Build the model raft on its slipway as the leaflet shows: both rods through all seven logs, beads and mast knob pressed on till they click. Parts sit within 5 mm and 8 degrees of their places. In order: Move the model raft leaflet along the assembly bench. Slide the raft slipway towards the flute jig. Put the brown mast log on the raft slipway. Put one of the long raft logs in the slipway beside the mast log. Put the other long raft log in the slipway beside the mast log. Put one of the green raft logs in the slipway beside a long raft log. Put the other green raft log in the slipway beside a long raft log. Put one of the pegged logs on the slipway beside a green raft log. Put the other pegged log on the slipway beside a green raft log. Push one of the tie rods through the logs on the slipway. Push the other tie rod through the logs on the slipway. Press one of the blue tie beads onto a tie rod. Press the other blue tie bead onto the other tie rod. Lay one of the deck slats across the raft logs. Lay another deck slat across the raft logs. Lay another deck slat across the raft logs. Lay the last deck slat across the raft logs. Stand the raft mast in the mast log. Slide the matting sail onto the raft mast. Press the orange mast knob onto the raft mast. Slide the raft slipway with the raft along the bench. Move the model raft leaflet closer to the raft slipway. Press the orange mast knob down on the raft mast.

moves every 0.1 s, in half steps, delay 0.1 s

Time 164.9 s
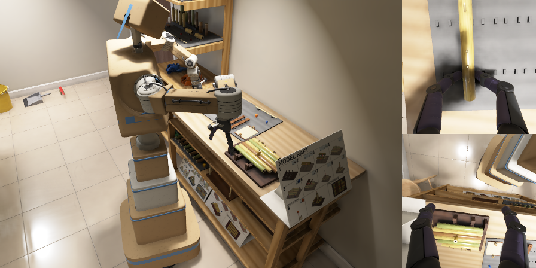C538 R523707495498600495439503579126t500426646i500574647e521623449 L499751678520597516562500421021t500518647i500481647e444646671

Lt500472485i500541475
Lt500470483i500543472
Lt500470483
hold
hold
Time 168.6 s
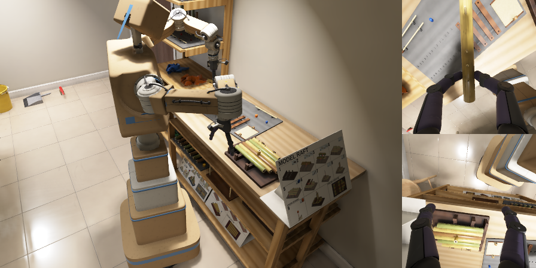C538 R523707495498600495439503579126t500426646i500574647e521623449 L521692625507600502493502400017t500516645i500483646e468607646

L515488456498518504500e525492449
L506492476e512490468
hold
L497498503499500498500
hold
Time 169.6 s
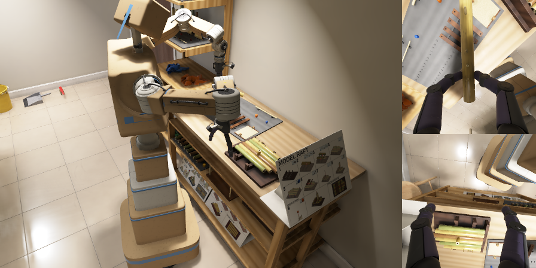C538 R520707490497600495443503582126t500426646i500574647e514623442 L528690610504600499474500403017t500516645i500482646e479605632

B496498438
B495497433
B495497432
B495498435
B496498446
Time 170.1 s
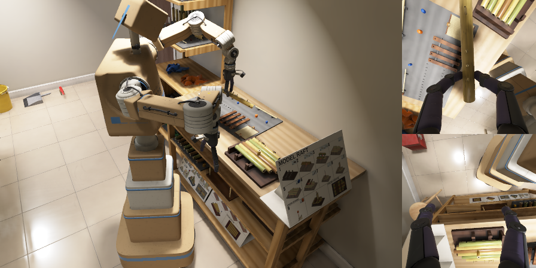C538 R506707469496600496462503592126t500426646i500574647e492623425 L540690585504600498454500411017t500516645i500482646e495605619

B497498458
B498499473
B499500488
B500500487
L496498503 B501501474
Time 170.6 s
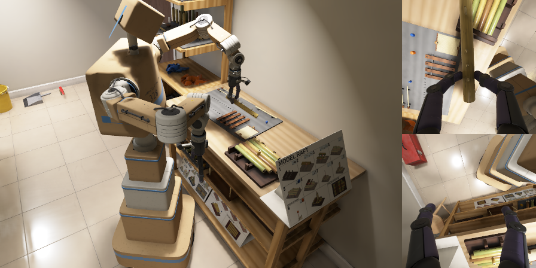C538 R495707458496600496475503597126t500426646i500574647e475623416 L544690568504600498442500418017t500516645i500482646e504605607

B502502458
B503502445
B504502435
B503503433
B503503432
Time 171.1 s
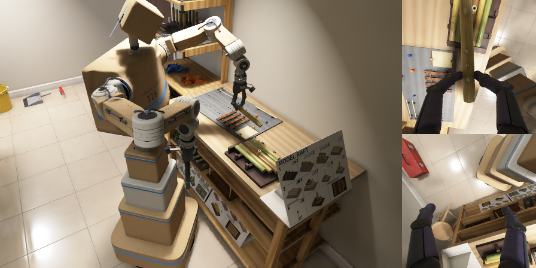C538 R483707448495600497491503600126t500426646i500574647e457623410 L549690549503600497430500429017t500516645i500482646e516605594

B503502439
B503502448
B502502463
B501501479
hold
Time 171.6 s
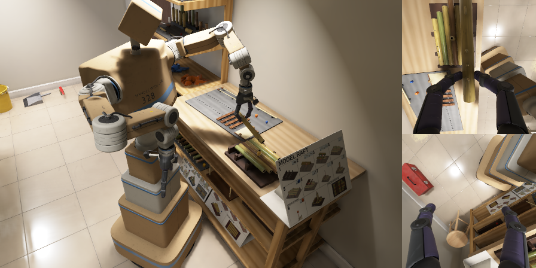C538 R465707439495600498511502599126t500426646i500574647e432623407 L551690523502600497417500445017t500516645i500482646e528605575

hold
hold
hold
L498516502 B500500500
L498536504
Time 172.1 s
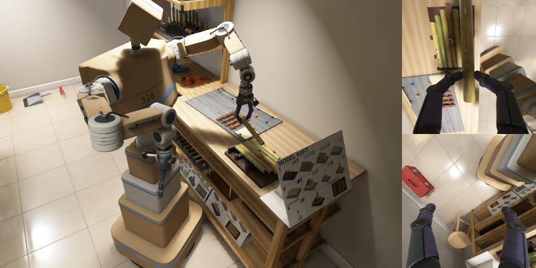C538 R464707438495600498513503599126t500426646i500574647e430623407 L551690522502600496416500446017t500516645i500482646e529606573

L498556504
L496568504t500472485i500544472
L496570504498500498500
L496566504
L496554504
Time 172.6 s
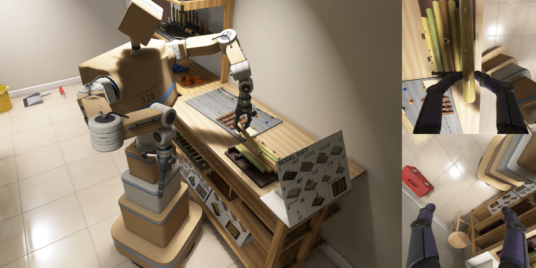C538 R464707438495600498513503599126t500426646i500574647e430623407 L550707522503600496416500446017t500516645i500483646e532616572

L496536504
L498518502
hold
hold
hold
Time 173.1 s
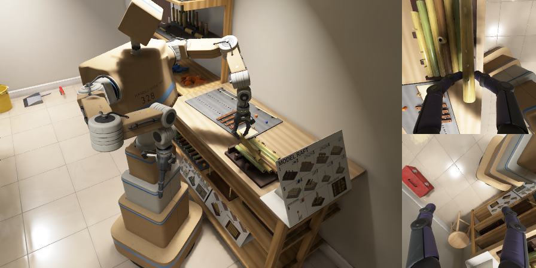C538 R464707438495600498513503599126t500426646i500574647e430623407 L550715522503600496416500446017t500516645i500483646e532620572

L498518502496500496500
L498542504494500494500
L496558504494500494500
L498558504495502492500
L498554504
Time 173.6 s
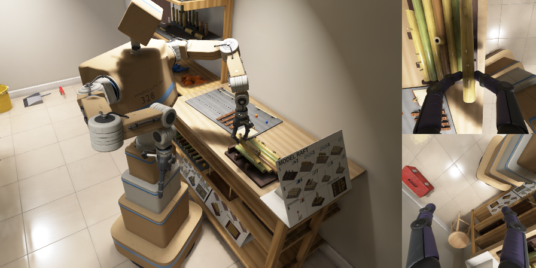C538 R464707438495600498513503599126t500426646i500574647e430623407 L550723522506600493416502446017t500516645i500483646e533625573

L498546504
L498540502
L498536502
L498526502
L498514502
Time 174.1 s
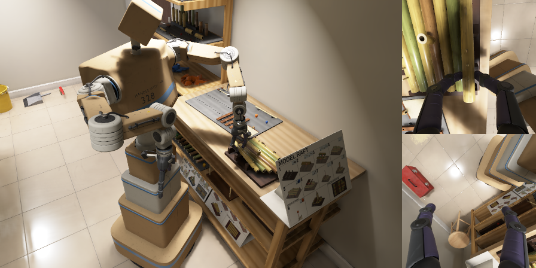C538 R464707438495600498513503599126t500426646i500574647e430623407 L550736522509599492415503447017t500516645i500483646e533634571

L498506502
hold
hold
Lt500478490i500535481
Lt500492497i500513495
Lt500501500i500499500
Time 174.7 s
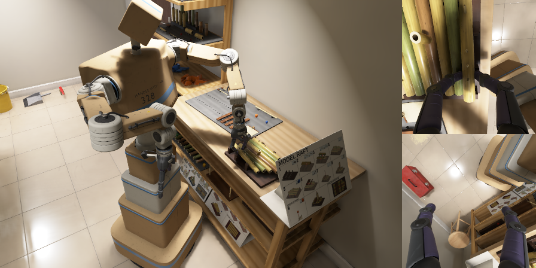C538 R464707438495600498513503599126t500426646i500574647e430623407 L550738522509599492416503447017t500516645i500483646e533635571

Lt500503500i500497500
Lt500504500i500496500
hold
hold
Li500498500
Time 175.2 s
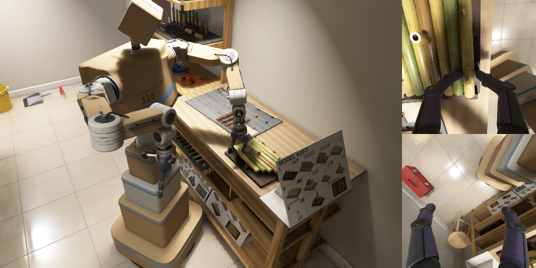C538 R464707438495600498513503599126t500426646i500574647e430623407 L550738522509599492415503447025t500521646i500479646e533635571

hold
Li500498500
hold
hold
L498496502
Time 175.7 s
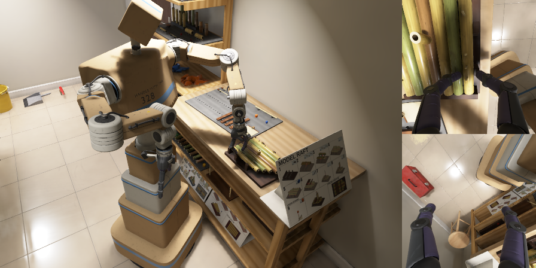C538 R464707438495600498513503599126t500426646i500574647e430623407 L550738522509599492415503447027t500521646i500477646e533635571

L498484502
L498468502
L498458502t500502500
L498454502
L500450504
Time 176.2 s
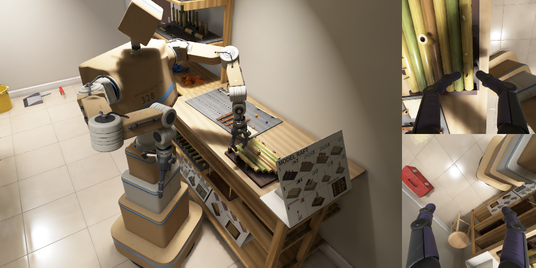C538 R464707438495600498513503599126t500426646i500574647e430623407 L550732522509599492415503447029t500522646i500477646e534630573

L500452504
L498470502t500501500
hold
hold
hold
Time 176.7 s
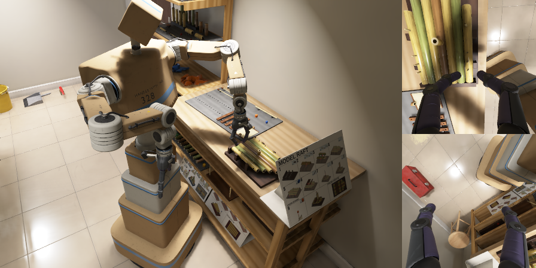C538 R464707438495600498513503599126t500426646i500574647e430623407 L550724522509599492415503447031t500524646i500477646e534626574

hold
hold
L498498504
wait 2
L486498519508498505500t500496500i500504500
L471498538517498513500
L458500551525500520500t500496500
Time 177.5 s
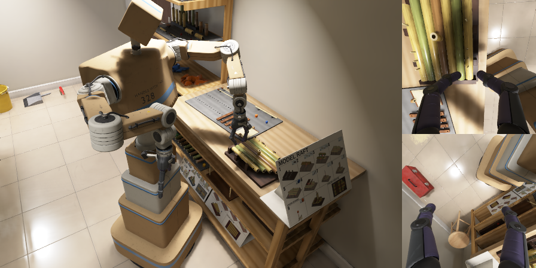C538 R464707438495600498513503599126t500426646i500574647e430623407 L547724526505600498416503446026t500521646i500479646e534625573

L453502559528500522500t500496500i500504500
L460502553526500520500t500496500i500504500
L469500540521500516500t500496500
L482498523511500509500t500496500i500504500
L491498509t500496500i500504500
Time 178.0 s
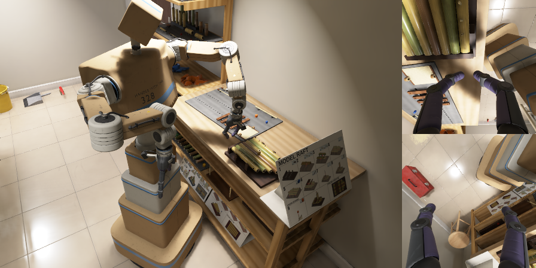C538 R464707438495600498513503599126t500426646i500574647e430623407 L538725538490598517415501447015t500516646i500484646e532626570

Lt500496500
Lt500496500i500504500
Lt500496500i500504500
Lt500496500i500504500
Lt500496500i500504500
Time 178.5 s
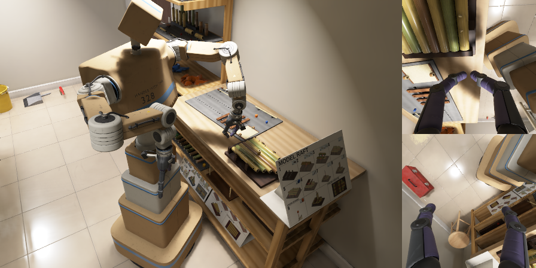C538 R464707438495600498513503599126t500426646i500574647e430623407 L538725538490598517416501446004t500510646i500489646e532626569

Lt500496500i500504500
Lt500496500i500504500
Li500504500 B503498500
Lt500497499i500506498 B509495500
Lt500487493i500520490 B516491500
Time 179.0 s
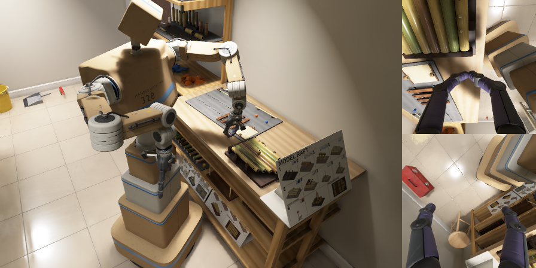C538 R464707438495600498513503599126t500426646i500574647e431623406 L539725537490598517416501446000t500506646i500492647e532626569

Lt500476486i500534478 B522488500
Lt500470480i500541468 B528485500
B532482500
B536480500
B539478501
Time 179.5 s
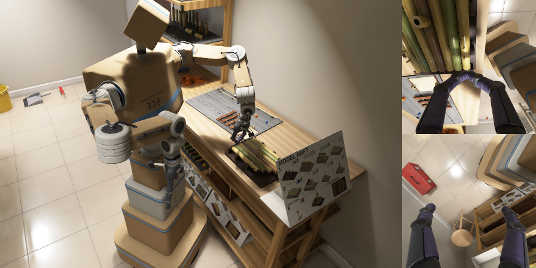C538 R474707424495600498513503599126t500426646i500574647e439623395 L548725523490598517416500446000t500503645i500494646e540626556

B540477501
B541477500
B541477500
B540478500
B536480500
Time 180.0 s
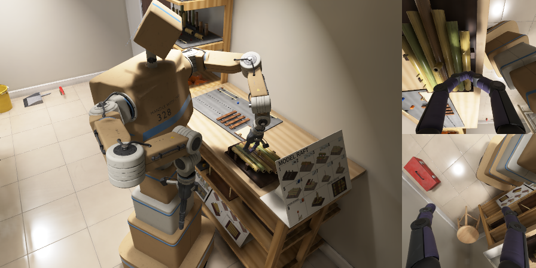C538 R487707403495600498513503599126t500426646i500574647e452623374 L561725503490598518416501446000t500503645i500494646e554626536

B534481500
B529484500
B523487500
B517490501
B511494501
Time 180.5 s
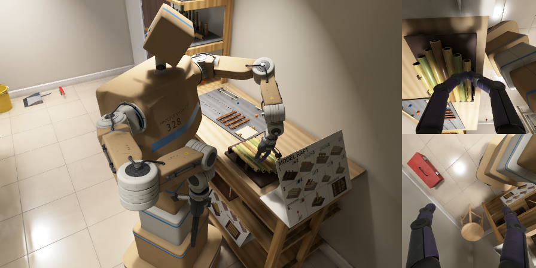C538 R497707387495600498513502599126t500426646i500574647e463623356 L571725487490598518416501446000t500503645i500494646e565626519

hold
hold
hold
hold
hold
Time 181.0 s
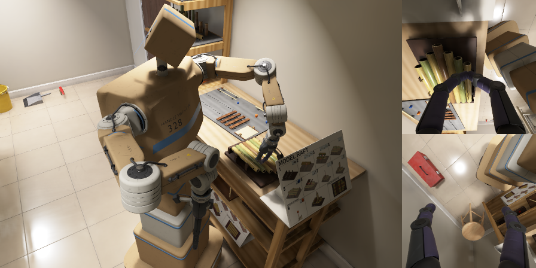C538 R498707387495600498513503599126t500426646i500574647e464623355 L571725486490598517416501446000t500503645i500494646e566626518

L498518502
L494538503
L492554505
L494560503500502500500
L494550505
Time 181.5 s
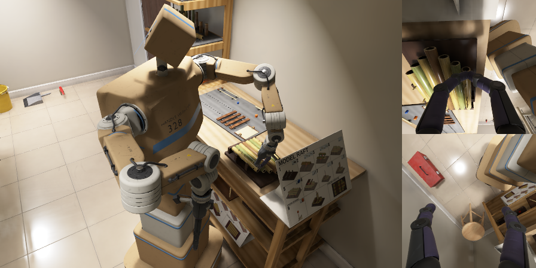C538 R498707387495600498513503599126t500426646i500574647e464623355 L571734487489598518416501446000t500503645i500494646e565631516

L492532505
L493516507
L493504509
L493500509
L495498508
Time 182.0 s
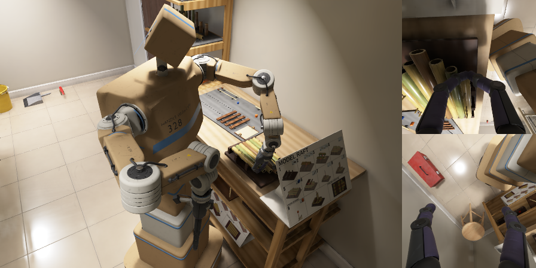C538 R498707387495600498513503599126t500426646i500574647e464623355 L569741488489598518415501447000t500503645i500494646e565637516

hold
L498496504t500475483i500538472
L502492498t500474482i500539470
L505484492t500473481i500541468
L505474492
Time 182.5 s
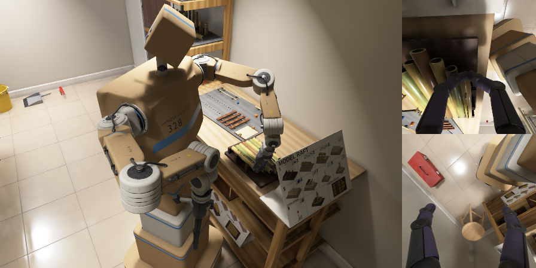C538 R498707387495600498513503599126t500426646i500574647e464623355 L570740487489598518415501447000t500503645i500494646e565636516

L500462496
L500450502
L498442504t500473481
L498446502500500502500
L498460502
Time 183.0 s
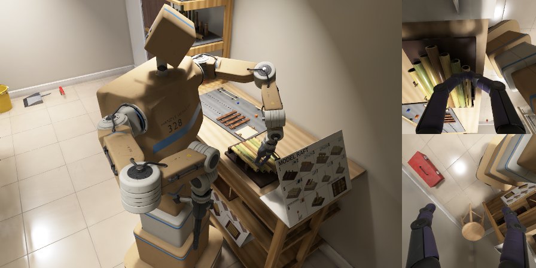C538 R498707387495600498513503599126t500426646i500574647e464623355 L570728487489598518415500447000t500503645i500494646e566628518

L498478502
hold
hold
hold
L510498519500486500500t500476484i500537473
L523498536498472500500t500491493i500520487
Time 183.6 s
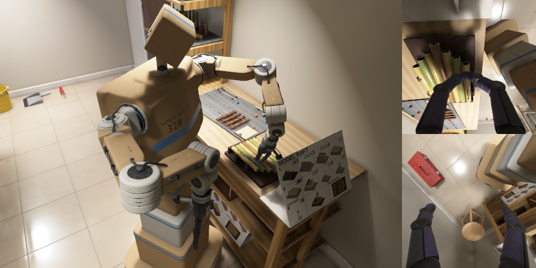C538 R498707386495600498513503599126t500426646i500574647e464623355 L570725487489598518415500447000t500503645i500494646e566626518

L536500553496458498500t500509500i500497498
L545500568496446498500t500515501i500488500
L548500576498440500500i500487502
L547500582498438500500
L541502584498438498500
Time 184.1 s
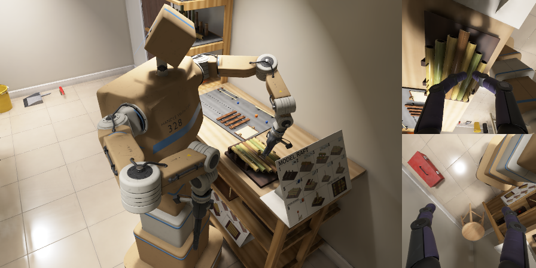C538 R498707387495600498513503599126t500426646i500574647e464623355 L581726501484598510444499417013t500516646i500486646e570628535

L539502591498436498500
L532502595500438500500
L528500599502440500500
L524500604502438498500
L517502606502438498500
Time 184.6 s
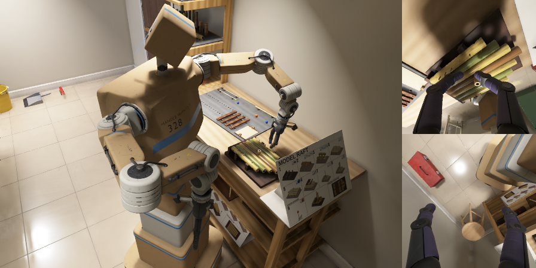C538 R498707387495600498513503599126t500426646i500574647e464623355 L592727528482598498504498400020t500519646i500482647e568631563

L509502609502438500500
L501500610502438500500
L497500612504438500500
L490500616504438500500
L483500613504440500500
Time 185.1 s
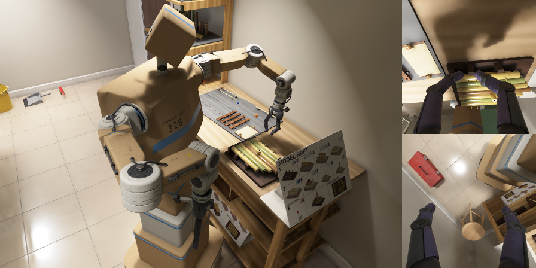C538 R498707387495600498513503599126t500426646i500574647e464623355 L594728554485598490555500416020t500519646i500482647e561633581

L477498614504440500500
L469496610504442500500
L461496611504442502500
L457494609506442502500
L453494603506444500500
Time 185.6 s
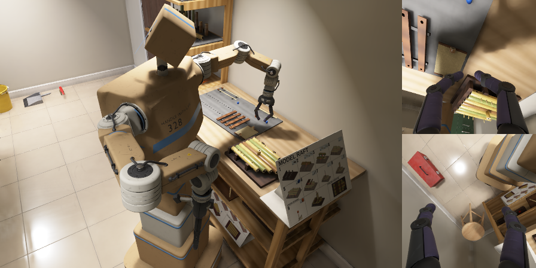C538 R498707387495600498513503599126t500426646i500574647e464623355 L587728588491599486593503463020t500519646i500482647e544635601

L445492602506444500500
L438490599504444500500
L434490595504446500500
L430490589506448502500
L427488588506448502500e442490523
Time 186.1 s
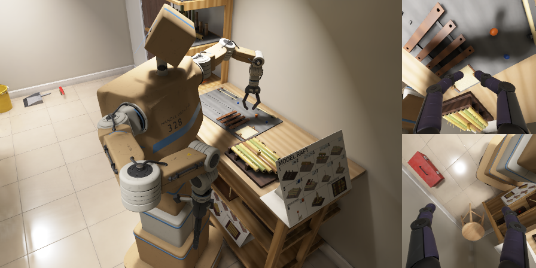C538 R498707387495600498513503599126t500426646i500574647e464623355 L573727615498599487599504515020t500519646i500482647e525636612

L425486586506448500500e440480519
L417484583506446500500e436482519
L414482575506448500500
L408480571506448500500
L404480566506450500500
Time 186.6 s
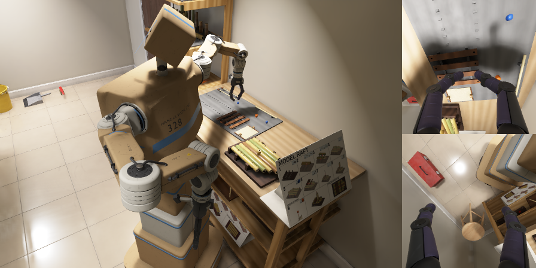C538 R498707387495600498513503599126t500426646i500574647e464623355 L554724636502600491583504556020t500519646i500482647e511632616

L409482563506452500500e441482505
L421484554504458500500
L436486543504468500500
L458490529502478498500
L477492514502488500500
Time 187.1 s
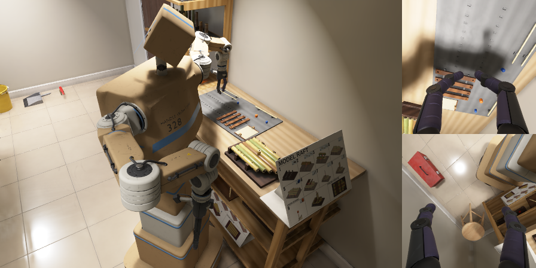C538 R498707387495600498513503599126t500426646i500574647e464623355 L533720652504600496554501584020t500519646i500482647e497629617

hold
hold
L498498498
hold
hold
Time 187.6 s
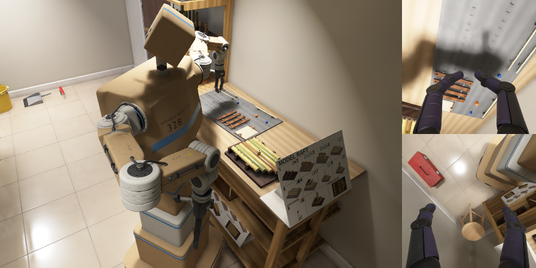C538 R498707387495600498513503599126t500426646i500574647e464623355 L530719654504600497550500587020t500519646i500482647e495628617

L496496498
L496496496
hold
hold
hold
B499501499
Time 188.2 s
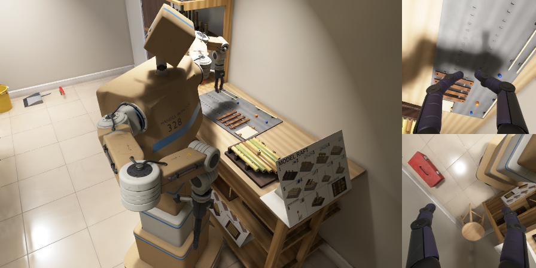C538 R498707387495600498513503599126t500426646i500574647e464623355 L530719654504600498550500587020t500519646i500482647e495628617

B494503496
L498498500 B486506492
B478510487
B470514483
B463518479
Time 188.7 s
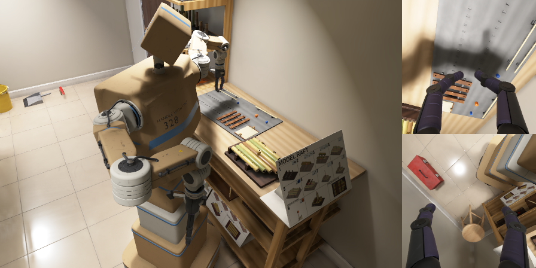C538 R490707392495600498516503599126t500426646i500574647e458623360 L530719657504600497552500585020t500519646i500482647e494629621

B457521475
B452523472
B449525470
B445528468
B443529467
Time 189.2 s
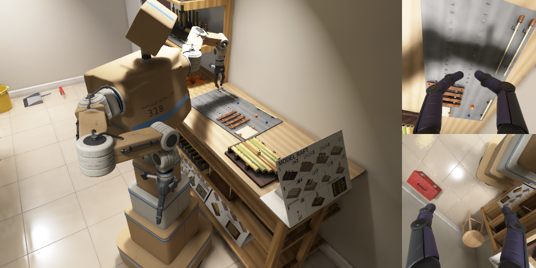C538 R465707412494600499525503597126t500426646i500574647e431623382 L532719672504600497561500580020t500519646i500482647e492629639

B441529466
B440529465
B441529466
B443529467
B445528468
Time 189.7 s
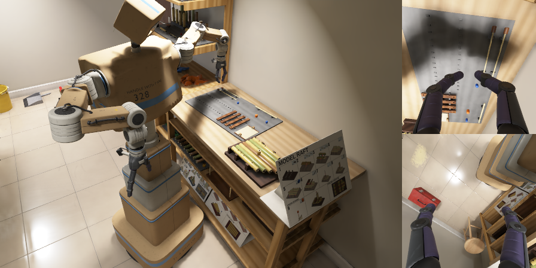C538 R434707444494600499538503592126t500426646i500574647e393623422 L536719693503600496571500571020t500519646i500482647e492628667

B448525470
B454522473
B460520476
B466517480
B471514484
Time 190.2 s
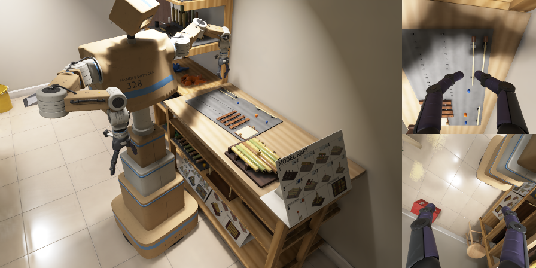C538 R415707469494600500547503588126t500426646i500574647e372623451 L540719706503600496577500563020t500519646i500482647e495628685

B479510488
B486506492
hold
hold
hold
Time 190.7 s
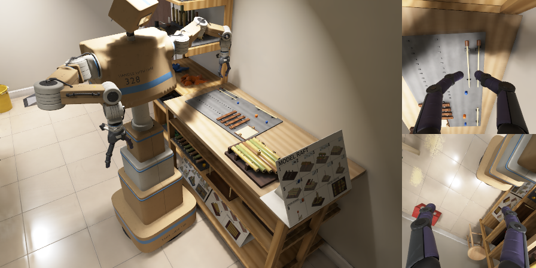C538 R410707475494600500549503587126t500426646i500574647e367623459 L542719710503600496579500561020t500519646i500482647e495628689

hold
hold
hold
hold
hold
